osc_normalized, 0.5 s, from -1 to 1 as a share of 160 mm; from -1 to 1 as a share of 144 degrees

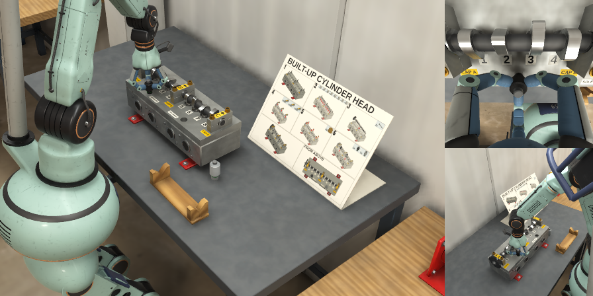R 329 180 969, 3 1 -100, -49 -87 -2, 22, tips 0 -20 131, 16 9 132, -17 9 132. Base. Camera -476 -1208 1988, 49 61 -62, 79 -62 1

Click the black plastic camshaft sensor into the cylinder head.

[0.001, 0.000, -0.079, 0.000, 0.000, 0.000, 0.90, 0.000, 0.000, 0.000, 0.000, 0.000, 0.000, 0.000, 0.000, 0.000, 0.000, 0.000, 0.000]
